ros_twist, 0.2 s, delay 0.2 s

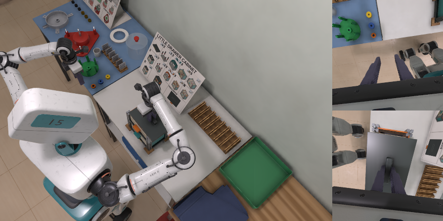R 434 -100 250, 0 0 -100, 98 -19 0, 17. L 349 339 247, 0 0 -100, -18 -98 0, 44. Base. Camera 30 -464 1402, 37 26 -89, 65 -76 5

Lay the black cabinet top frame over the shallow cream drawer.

right_twist: {linear: {x: 0.009, y: 0.052, z: -0.024}, angular: {x: 0.02, y: -0.02, z: 0.00}}
right_gripper: {position: 0.000}
left_twist: {linear: {x: 0.000, y: 0.000, z: 0.000}, angular: {x: 0.00, y: 0.00, z: 0.00}}
left_gripper: {position: 0.044}
cmd_vel: {linear: {x: 0.000, y: 0.000}, angular: {z: 0.00}}
